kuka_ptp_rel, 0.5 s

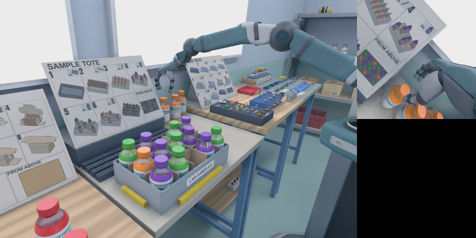R joints 58 55 49 33 0, 484 -661 155, 5 -8 -100, 52 -85 9, 50, tips 15 14 125, 22 80 126, 4 80 125. Torso joints 610. Base. Camera 888 293 412, -42 -83 -37, -90 44 3

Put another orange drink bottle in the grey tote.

PTP_REL {A1 0.02, A2 0.98, A3 0.07, A4 -1.01, A5 -0.01}
GRIP(50.1)
